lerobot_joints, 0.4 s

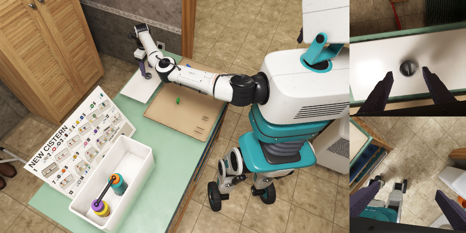R joints 122 48 -84 115 123 -107 73, 335 -190 1179, 0 0 -100, 0 -100 0, 128. L joints 71 54 -63 42 -106 89 43, 523 575 896, -1 0 -100, 84 -54 0, 66. Torso joints 397. Base. Camera -445 534 1849, 55 -7 -83, -12 -99 0
{"right_j1.pos": 121.9, "right_j2.pos": 47.9, "right_j3.pos": -83.7, "right_j4.pos": 115.0, "right_j5.pos": 123.2, "right_j6.pos": -106.7, "right_j7.pos": 73.3, "right_grip.pos": 100, "left_j1.pos": 70.8, "left_j2.pos": 53.9, "left_j3.pos": -63.2, "left_j4.pos": 41.8, "left_j5.pos": -105.6, "left_j6.pos": 89.2, "left_j7.pos": 42.6, "left_grip.pos": 52, "t1.pos": 397.2, "forward.pos": 0.0, "left.pos": 0.0, "turn_left.pos": 0.0}

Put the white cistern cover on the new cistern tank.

{"right_j1.pos": 121.8, "right_j2.pos": 48.0, "right_j3.pos": -83.7, "right_j4.pos": 115.0, "right_j5.pos": 123.2, "right_j6.pos": -106.7, "right_j7.pos": 73.3, "right_grip.pos": 100, "left_j1.pos": 67.3, "left_j2.pos": 51.5, "left_j3.pos": -63.4, "left_j4.pos": 37.6, "left_j5.pos": -105.1, "left_j6.pos": 84.2, "left_j7.pos": 41.2, "left_grip.pos": 52, "t1.pos": 397.2, "forward.pos": 0.0, "left.pos": 0.0, "turn_left.pos": 0.0}
